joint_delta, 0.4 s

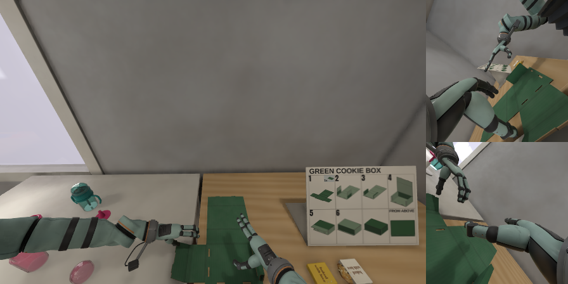R joints 6 22 -32 135 16 -67 39, 408 -66 869, 44 21 -87, 78 39 49, 81, tips 76 23 80, 22 119 83, 4 127 88. L joints 60 75 -89 113 18 18 30, 420 145 838, 22 -46 -86, -22 84 -50, 70, tips 12 2 104, 18 -81 105, 3 -81 105. Torso joints 231. Base. Camera 161 12 1382, 87 11 -48, 12 -99 -2

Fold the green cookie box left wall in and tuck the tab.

R477449487507428477516500t500500500i500502497m500502497 L602502395429362644502499t500500500i500500500m500500500 B500500500
